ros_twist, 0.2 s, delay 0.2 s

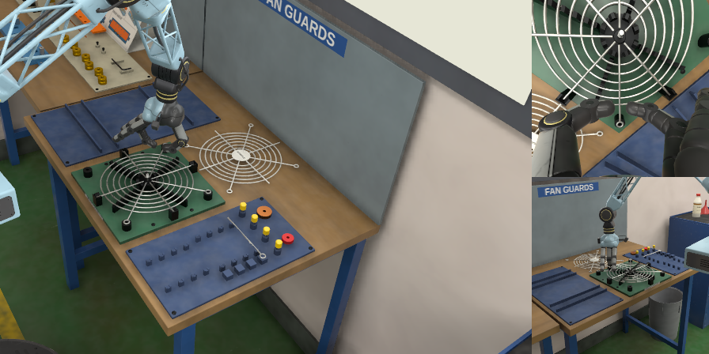R 678 101 68, -10 5 -99, -58 81 10, 16, tips 0 -21 157, 30 124 158, 0 19 160, -30 123 158. Camera -142 -1101 1164, 57 53 -63, 74 -67 11

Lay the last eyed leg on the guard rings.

twist: {linear: {x: 0.002, y: -0.286, z: 0.030}, angular: {x: 0.12, y: -0.01, z: -1.63}}
gripper: {position: 0.017}
thumb: {thumb_x: 0.000, thumb_y: 0.000, thumb_z: 0.000}
index: {index_x: 0.000, index_y: 0.000, index_z: 0.000}
middle: {middle_x: 0.000, middle_y: 0.000, middle_z: 0.000}
ring: {ring_x: 0.000, ring_y: 0.000, ring_z: 0.000}
